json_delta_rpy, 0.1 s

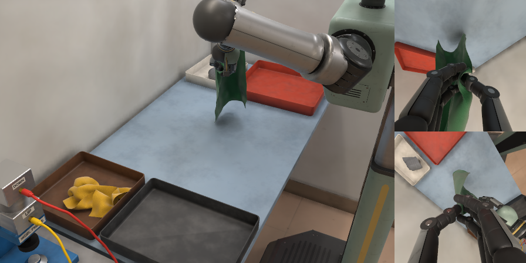R 513 -126 484, 0 0 -100, -78 63 0, 0, tips 0 -6 143, 23 -3 144, 0 10 148, -23 -2 144. L 491 0 298, 26 -51 -82, 92 39 5, 0, tips 0 9 146, 23 2 145, 0 -8 149, -23 2 144. Base. Camera -25 1227 933, 37 -74 -56, -89 -45 0

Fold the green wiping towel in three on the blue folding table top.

{"right": {"position": {"x": -6.7, "y": -0.2, "z": 0.3}, "rotation": {"roll": -0.1, "pitch": -0.1, "yaw": 2.0}}, "left": {"position": {"x": -5.7, "y": 6.2, "z": 5.3}, "rotation": {"roll": 1.6, "pitch": 0.7, "yaw": -1.1}}}
